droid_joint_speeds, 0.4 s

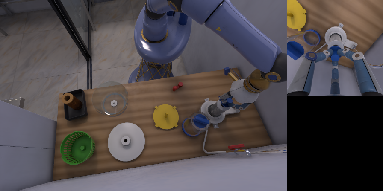R joints -22 44 42 70 -28 76 -44, 454 390 189, 0 0 -100, -27 96 0, 13, tips 0 -14 145, 13 8 145, -13 7 145. Torso joints 506. Base. Camera 734 111 772, -36 -11 -93, -23 97 -3

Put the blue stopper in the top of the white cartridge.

[0.00, 0.01, -0.01, 0.00, -0.01, -0.01, 0.00, 1.00, 0.000, 0.000, 0.000, 0.000, 0.000, 0.000, 0.000, 0.000, 0.000, 0.000, 0.000, 0.000, 0.000]
